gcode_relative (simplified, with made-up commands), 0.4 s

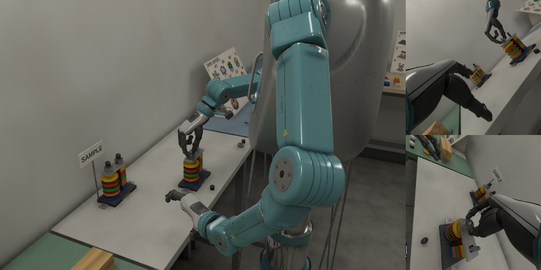R 351 -21 132, 0 0 -100, 77 64 0, 4, tips 3 34 124, 28 62 126, 6 44 70. L 274 250 82, 55 -33 -77, -66 40 -64, 96, tips 15 12 123, 21 -106 124, 4 -106 125. Base. Camera -36 970 710, 30 -85 -44, -94 -33 0

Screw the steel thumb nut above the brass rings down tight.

T1 G91 G1 X0.0 Y0.0 Z0.0 A0.0 B0.0 C0.0 S0.0
T1 M100 (thumb) 7.9 -0.9 -1.6
T1 M100 (index) -6.2 1.8 0.2
